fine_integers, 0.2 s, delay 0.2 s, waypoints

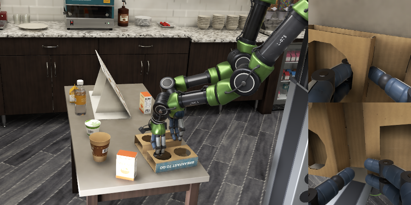R 409 -99 67, -10 33 -94, 30 -89 -34, 13, tips 0 -15 146, 12 15 147, -12 14 147. L 504 -9 32, -8 25 -97, 32 -91 -26, 0, tips 0 18 143, 12 4 144, -12 4 144. Base. Camera 670 1296 811, -9 -92 -38, -100 7 6
40926,-9886,6746,-27608,-4434,720,1275,0,-1525,14558,1151,1472,14666,-1151,1448,14662,50442,-935,3184,-28409,-4757,556,0,0,1816,14300,1152,424,14422,-1151,368,14365,0,0,0

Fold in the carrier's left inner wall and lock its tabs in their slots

40739,-9975,5377,-27611,-4322,698,4467,0,-1552,14566,1152,4511,15241,-1151,4642,15190,50433,-1294,2849,-28862,-4851,492,0,0,-302,13371,1151,2728,12822,-1151,2370,13062,32,2,0
